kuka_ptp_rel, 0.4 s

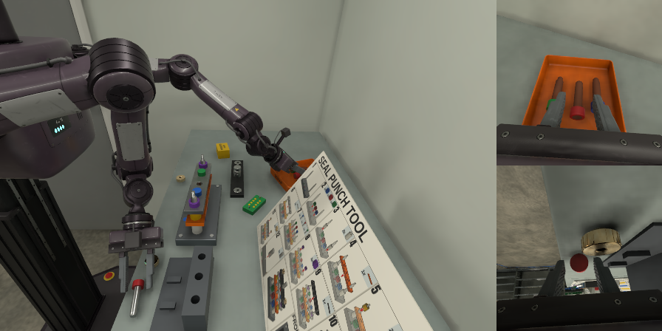R joints 106 -11 -146 117 -78 7 107, 329 -245 870, 12 -76 -64, 99 16 -1, 42. L joints 89 15 -123 56 -36 -33 -29, 781 199 904, 77 27 -57, 33 -94 0, 40. Torso joints 738. Base. Camera 551 -583 1401, 4 85 -53, 100 -3 3

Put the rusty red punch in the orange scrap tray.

R: PTP_REL {A1 -0.08, A2 -0.15, A3 -0.14, A4 0.16, A5 0.09, A6 -0.38, A7 -0.05}
R: GRIP(1.9)
